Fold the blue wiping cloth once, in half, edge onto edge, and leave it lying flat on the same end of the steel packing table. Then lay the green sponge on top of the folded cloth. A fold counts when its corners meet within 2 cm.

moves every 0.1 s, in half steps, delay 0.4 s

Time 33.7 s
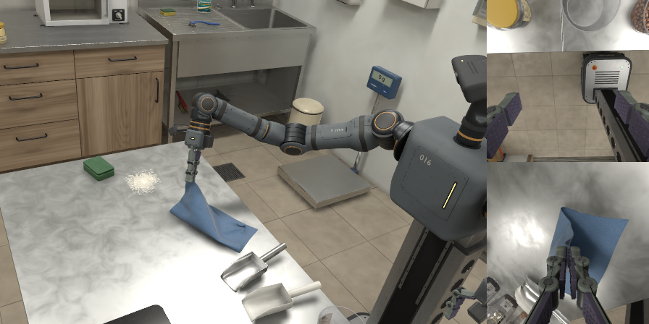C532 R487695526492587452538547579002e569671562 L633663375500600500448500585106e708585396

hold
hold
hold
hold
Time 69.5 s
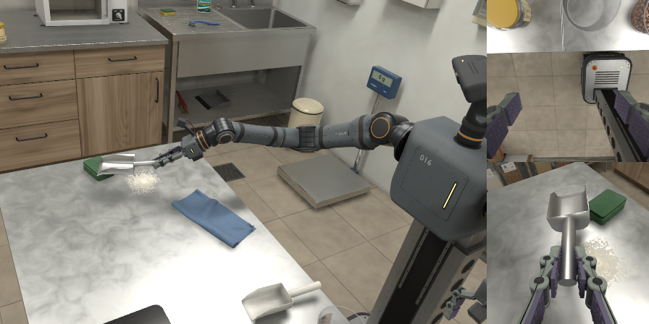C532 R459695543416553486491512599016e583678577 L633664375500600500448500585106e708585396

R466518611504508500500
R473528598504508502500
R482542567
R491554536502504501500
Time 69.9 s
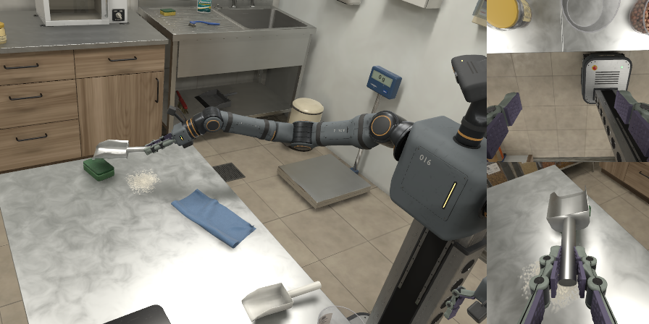C532 R450695562416554491497511599016e578674575 L632664375500600500448500585106e708585396

R496558507502498501500
R497554492502494501500
R495536479500490500500
R494518468500490500500
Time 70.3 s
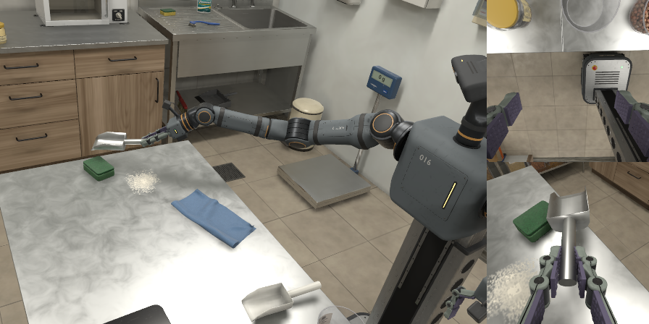C532 R444700578416554495500509600016e573670571 L632664375500600500448500585106e708585396

R494504459500490500500
R493498452500492500500
R494496445500492500500
R492494440500492500500
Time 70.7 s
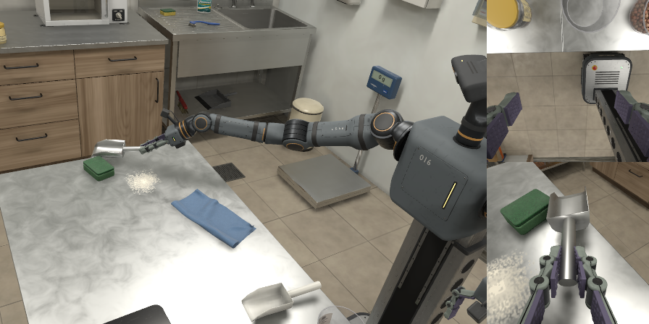C532 R443709579416554494498509600016e571670566 L632664375500600500448500585106e708585396

R493496434500490500500
R493496434501490503500
R494496432499490502500
R496496437499490502500
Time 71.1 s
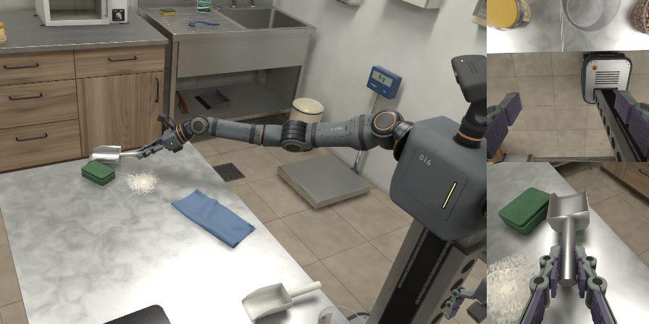C532 R442710573416554490494509599016e569669563 L632664375500600500448500585106e708585396

R498494454
hold
hold
hold
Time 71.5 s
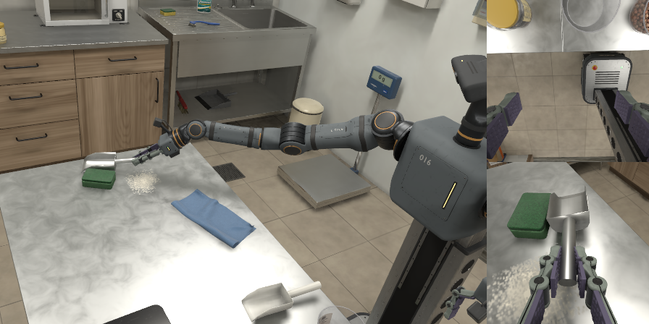C532 R440710562417554486488508599016e567670559 L632664375500600500448500585106e708585396

R504496497
hold
R504498496500498500500
R513500488502486501500
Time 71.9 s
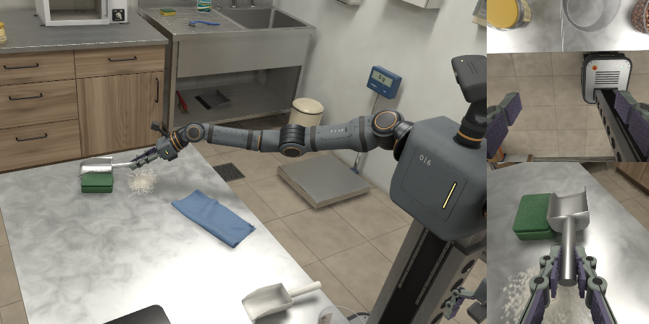C532 R439709557418554483485509599016e567670556 L632664375500600500448500585106e708585396

R524500479502470501500
R534500472502458501500
R541496472499452502500
R548496471499450502500
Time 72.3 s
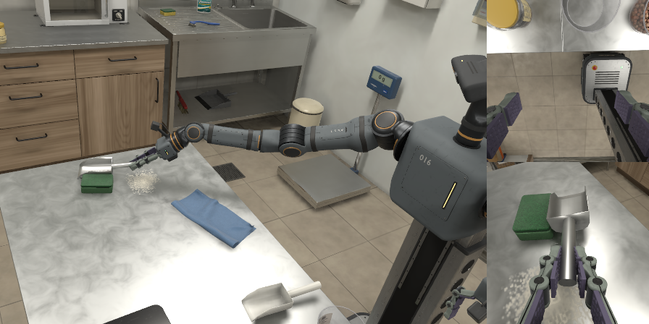C532 R439710556418554482485509598016e567670556 L632664375500600500448500585106e708585396

R556496470499450502500
R560496470500450500500
R565494473500450500500
R569494474500450500500
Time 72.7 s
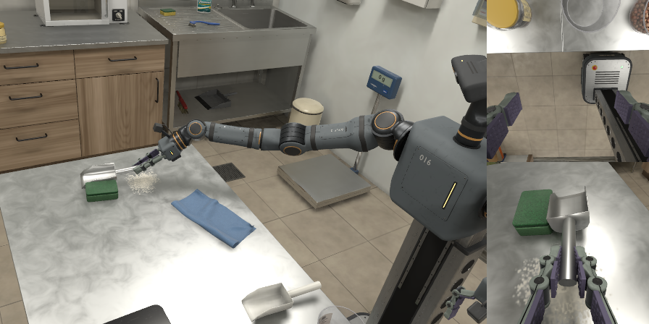C532 R443710553422554469468508594016e567670559 L632664375500600500448500585106e708585396

R572494478499454502500
R572496478499468502500
R573496476499480502500
R573496472
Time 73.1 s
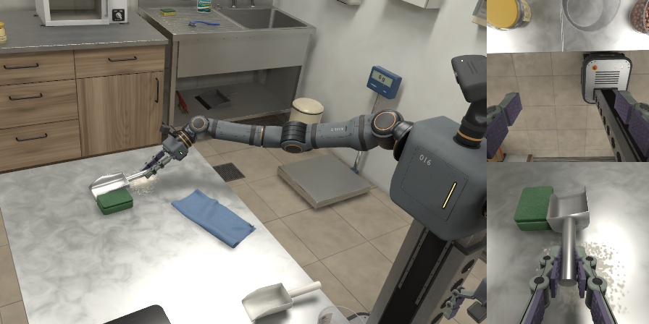C532 R452710548434554448442508581016e569670562 L632664375500600500448500585106e708585396

R572496469
R556498474
R536498482
hold
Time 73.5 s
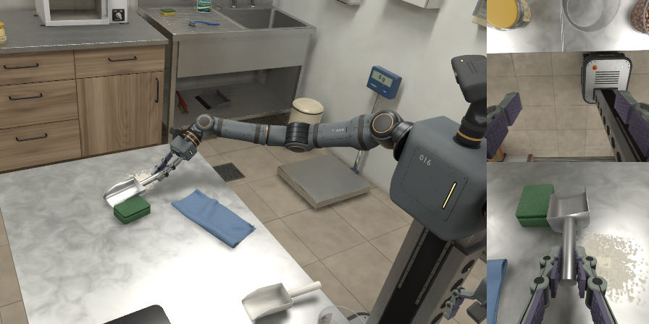C532 R462710545443554438430507571016e574673569 L632664375500600500448500585106e708585396

hold
hold
hold
R504496500500500500500
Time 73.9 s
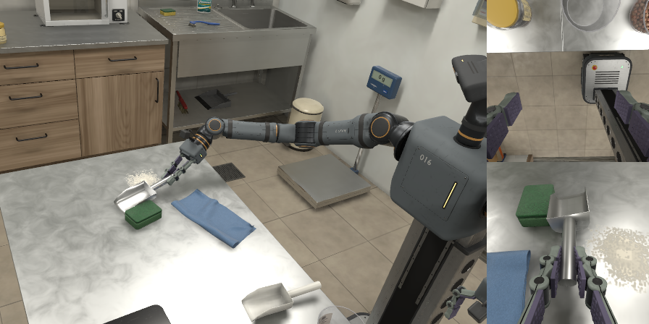C532 R469710542444554437428507570016e582675579 L633663375500600500448500585106e708585396

hold
R502482501498500499500
R496458503496502500500
R496430496495506502500
R499410479492512503500
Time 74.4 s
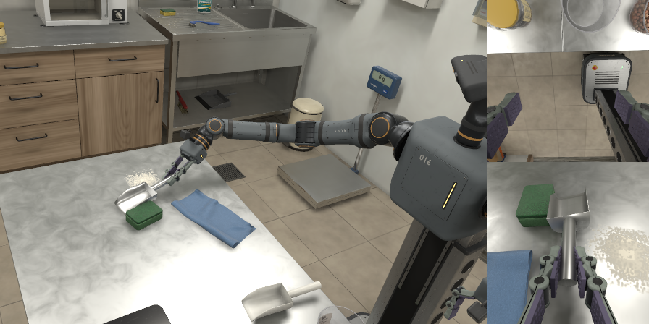C532 R470710541445554436428508569016e583675580 L632664375500600500448500585106e708585396

R514414451493520501500
R533438418493524501500
R549464390494526499500
R560482371493526501500
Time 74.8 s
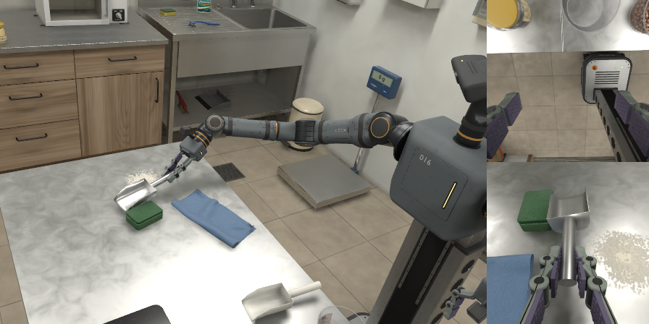C532 R469706541444553436429509570016e583674581 L632664375500600500448500585106e708585396

R565486367493526501500
R566488365493528501500
R566486370493528501500
R563486371493528501500
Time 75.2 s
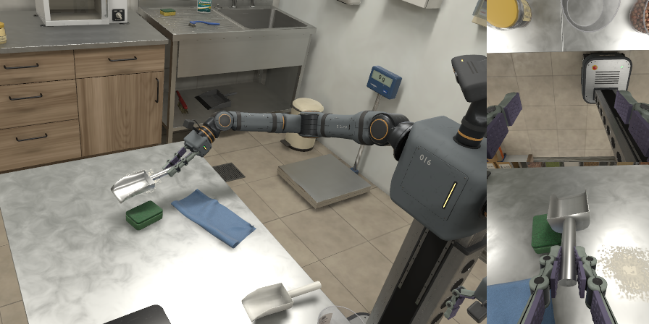C532 R472696532437552442438511578016e586669587 L633664375500600500448500585106e708585396

R570484379491522500500
R586488391491510500500
R602492404494498499500
R613498414494488499500
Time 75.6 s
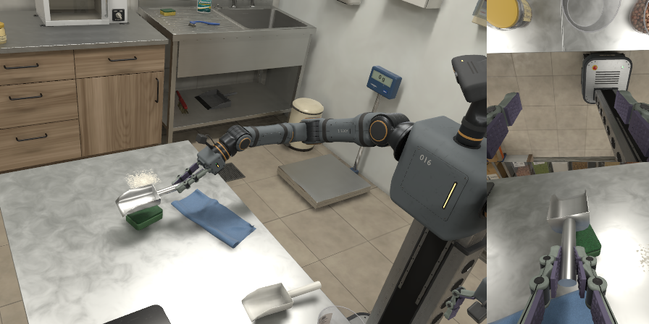C532 R481695514430551450449513585016e589677585 L632664375500600500448500585106e708585397

R620498417494482499500
R622502418495480497500
R622502418496480498500
R622504418496478498500
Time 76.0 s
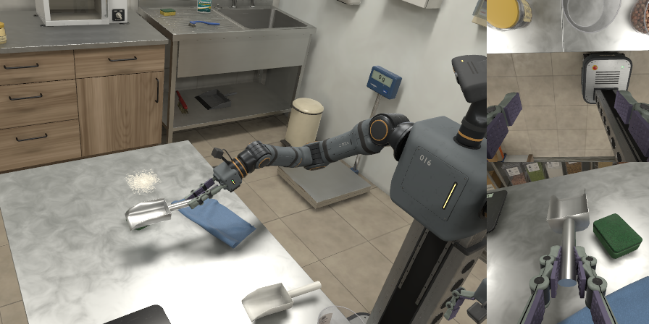C532 R494693493425549455458517589016e593693571 L632664374500600500448500585106e708585397

R621510429496478498500
R621518447495478497500
R621530469495480497500
R621538483495480497500
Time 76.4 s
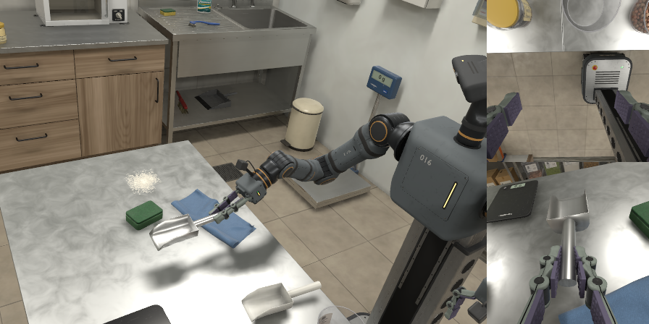C532 R512694481430548448450519585016e602702564 L633664375500600500448500585106e708585396

R613544494494482499500
R603548505495484497500
R587552515496488498500
R570556526
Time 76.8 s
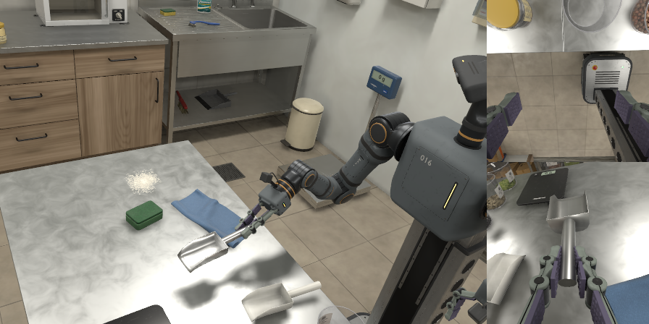C532 R531696471436548440442522579016e618711553 L633664374500600500448500585106e708585396

R554556532
R540550531
R531542527
R523534521
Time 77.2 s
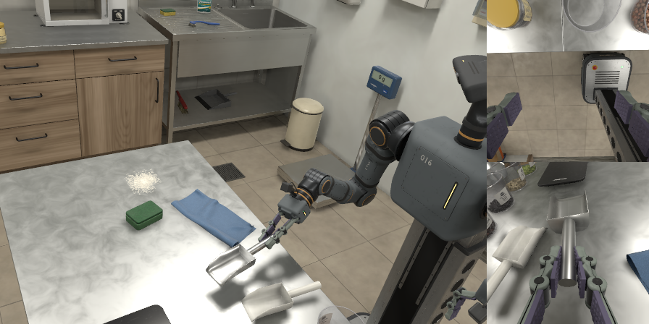C532 R547703471441546434437524573016e636712556 L633664374500600500448500585106e708585396

R518524513
R512514508
R506506505
hold
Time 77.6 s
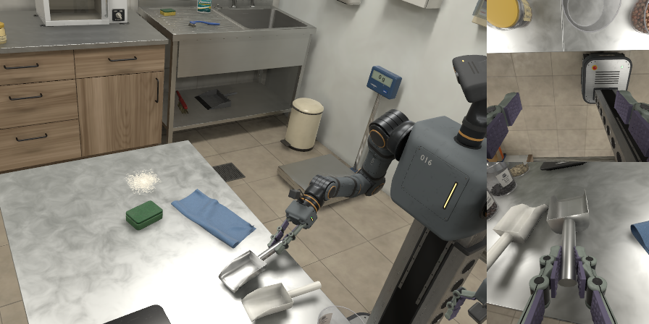C532 R554710475443546433435525572016e644707567 L633664374500600500448500585106e708585396

hold
hold
R501502503
R501504503503502499523
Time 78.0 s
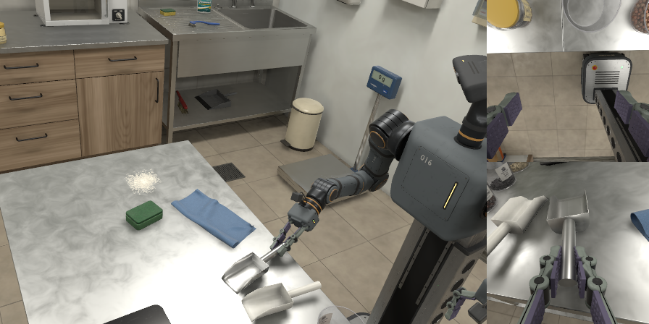C532 R556714477442546432435525572016e647705570 L633664374500600500448500585106e708585396

hold
hold
hold
hold
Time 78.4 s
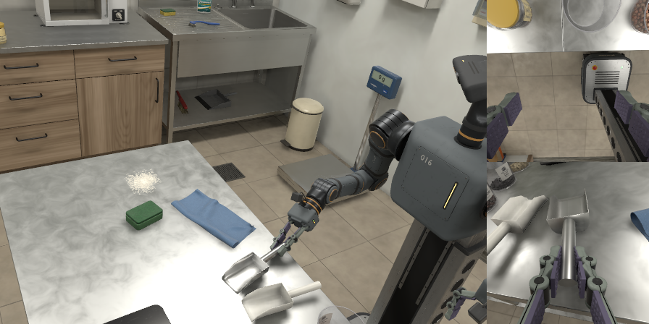C532 R556714477442546432435525572016e647704570 L633664374500600500448500585106e708585396

hold
R500496500
R492484494
R483468485
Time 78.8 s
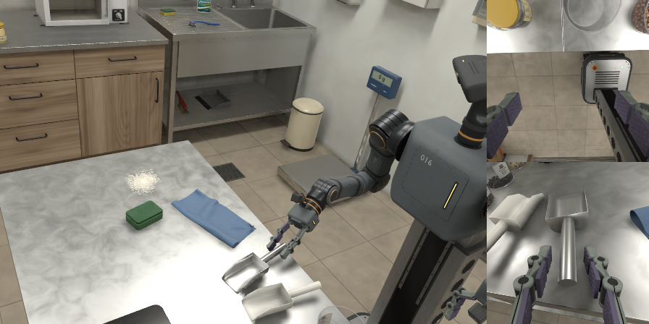C532 R556715477442547433436524573040e648705569 L633664374500600500448500585106e708585396

R469450473502500496500
R456438462504500496500
R440426454505498494500
R428420448507498495500
R409426450509496500500
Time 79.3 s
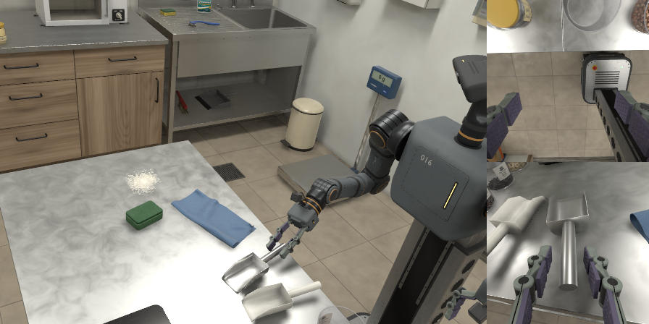C532 R555713476442547433436524573040e647706566 L633664374500600500448500585106e708585396

R394440453512494506500
R380458462516492513500
R370472473520490514508
R364480485522490514500
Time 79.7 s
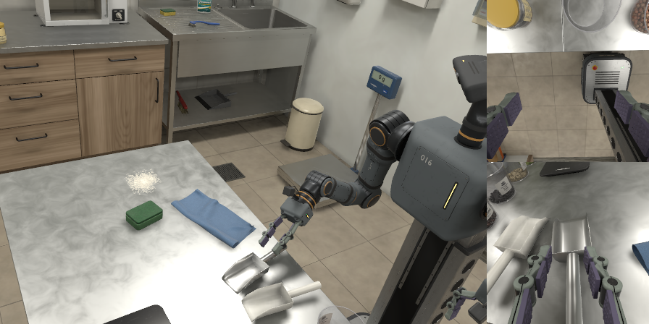C532 R547703470443550434436524573040e636713551 L633664374500600500448500585106e708585397

R360486497523492512518
R360492510524494510500
R361494522525496508510
R363498536527496505500
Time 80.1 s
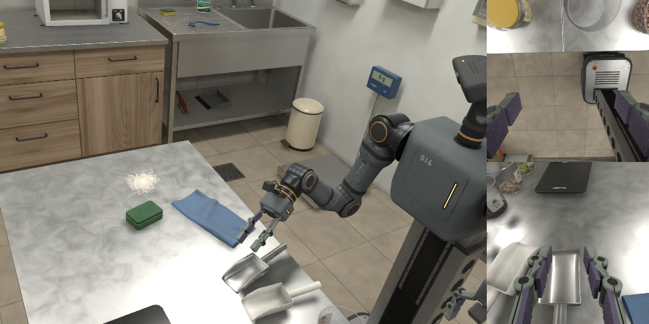C532 R530696462444553436432515572040e615713539 L633664374500600500448500585106e708585396

R367500547526498502514
R371504560525500499500
R376508572522500496516
R385512585521502493500
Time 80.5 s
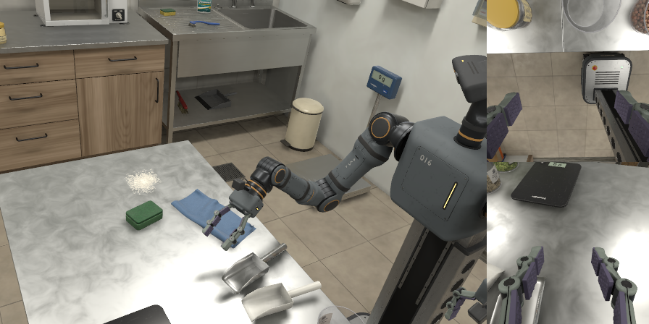C532 R508695462444558440428503570063e596705535 L633664374500600500448500585106e708585396

R393514596519502489508
R404518606518504487500
R415522616517504484500
R427526622513504482500
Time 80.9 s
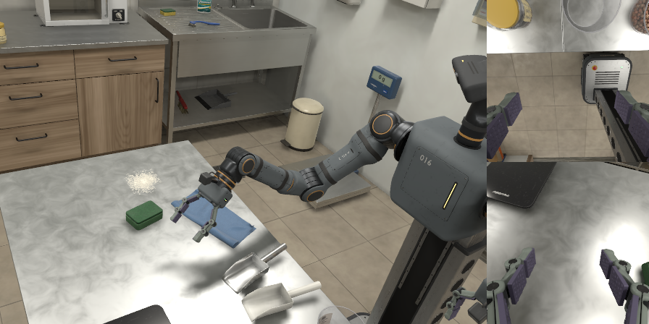C532 R487695469446566448427494568082e581695534 L633664374500600500448500585106e708585396

R440530629512504481500
R455536634509504478500
R468540630505506478500
R484532597502504483500
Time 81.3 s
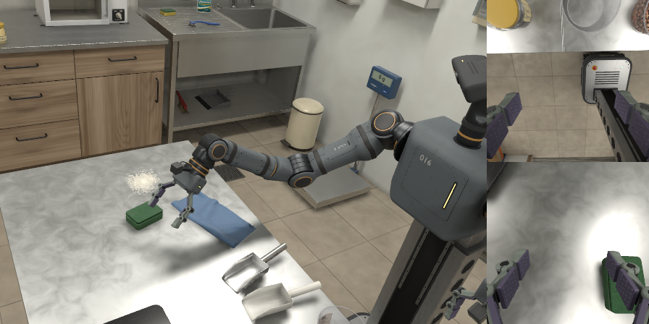C532 R471698483451574455427492568090e571683536 L633664374500600500448500585106e708585396

R495520558501504489500
hold
R503502508
hold
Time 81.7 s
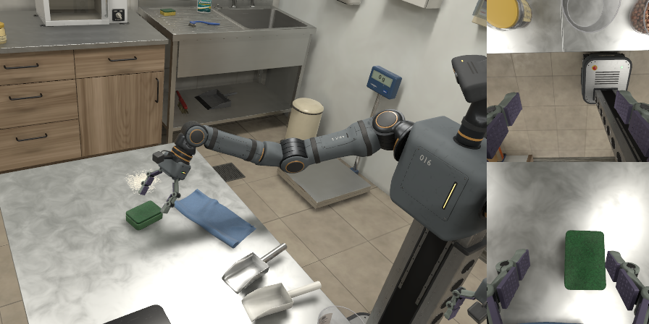C532 R462703502459582459427497568090e565672539 L632664375500600500448500585106e709585396

hold
R497514496501500503500
R494528490
R493540487
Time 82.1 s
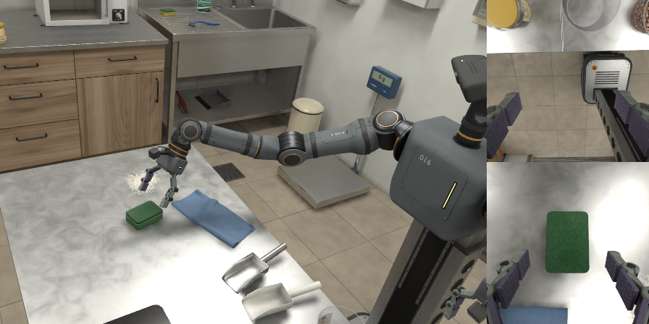C532 R461705509462584460428501569090e563669541 L632664375500600500448500585106e708585396

R493544487501500503500
R495546493
R498542495
R501530498
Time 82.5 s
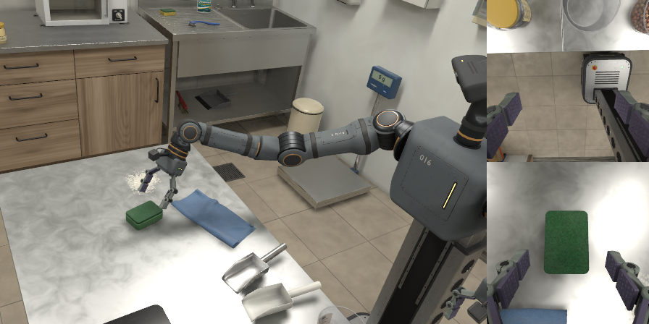C532 R461707509462584460428500569090e563669540 L633664375500600500448500585106e708585396

R503516499
hold
R504500502500500500460
R504498502500500500460
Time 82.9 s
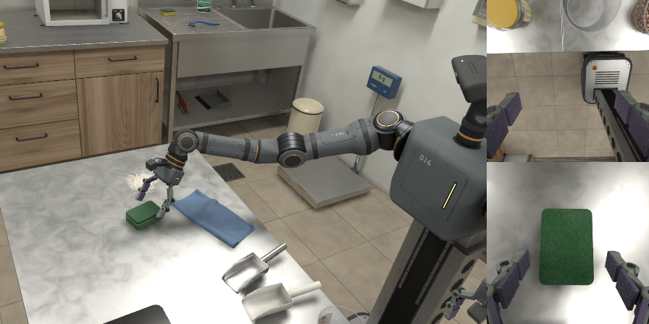C532 R459714507461583461428499569090e563668538 L632664374500600500448500585106e708585396

R504496502500500500460
R504496500500500500460
R504496500499500502466
hold
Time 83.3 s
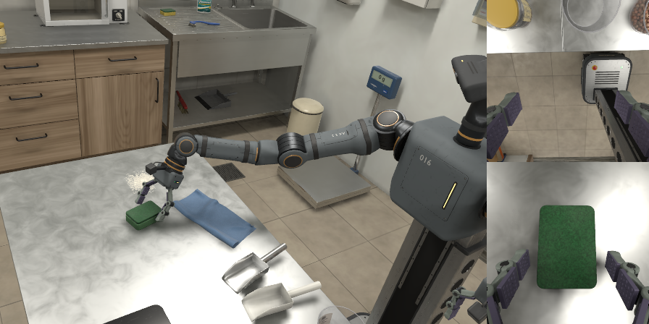C532 R459717507461583461428499569090e563668537 L633664375500600500448500585106e708585396

hold
hold
hold
hold
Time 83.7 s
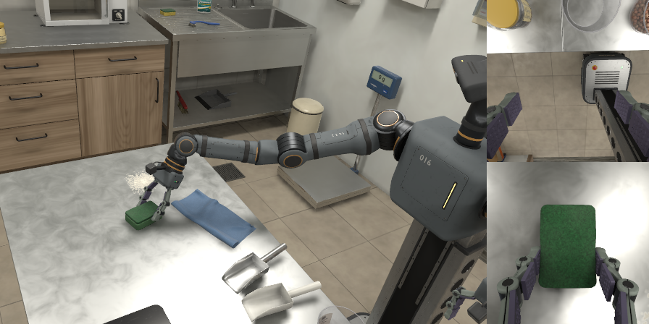C532 R459717507461583460428499569056e563668537 L632664375500600500448500585106e708585396

R502500501
hold
hold
hold
hold
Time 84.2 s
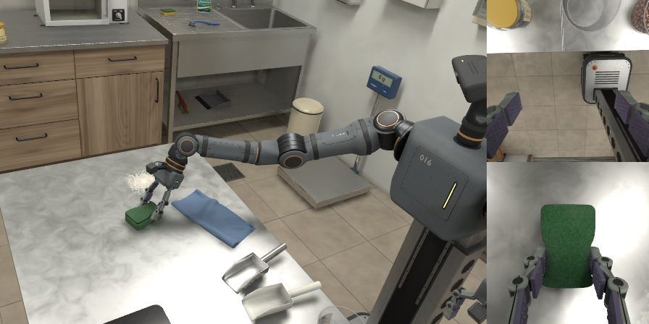C532 R459717507461583460428499569048e563669538 L633664375500600500448500585106e708585396

R504460500501500498500
R508424502502500496500
R528402507504500497500
R558410514504498496500
R592440522505498494500
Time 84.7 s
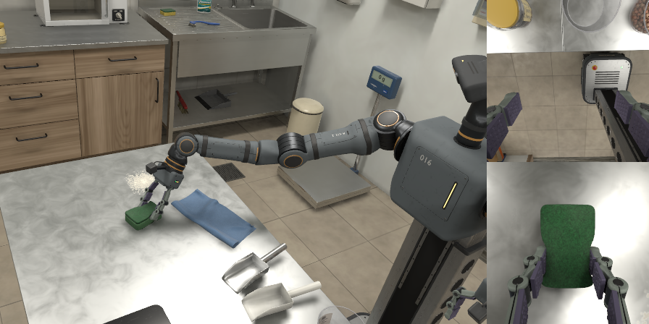C532 R459717507461583460428499569048e563668538 L633664375500600500448500585106e708585396

R615466529505498494500
R628486531504498493500
R635496530504496493500
R638498529505496491500
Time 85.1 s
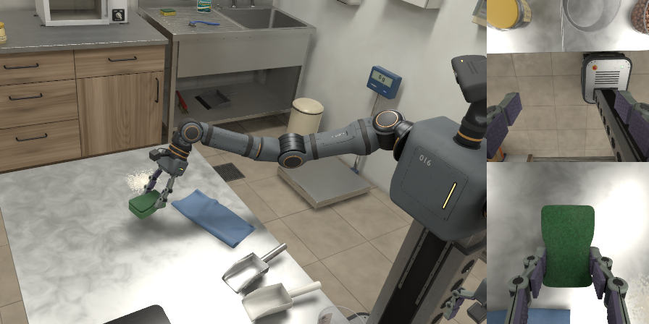C532 R463704508462584462428499569048e564670541 L632664374500600500448500585106e708585396

R638498529505494491500
R637498531505496491500
R633502529505496491500
R618518524506496488500
